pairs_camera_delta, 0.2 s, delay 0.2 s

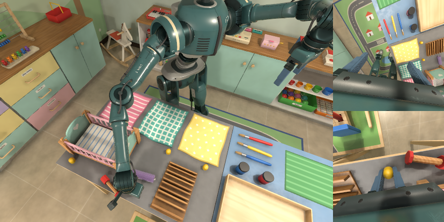R -156 361 762, -5 58 81, -94 -31 17, 24. L 450 -129 629, -4 59 81, -84 43 -35, 110. Base. Camera 846, 4 -59 -81

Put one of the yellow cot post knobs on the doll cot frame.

R: position x=+1 y=-44 z=-59 rotation rx=+0.1 ry=-0.1 rz=+0.1 grip=-24 | L: position x=+0 y=+0 z=+0 | base forward=+0 left=+0 turn_left=+0.0
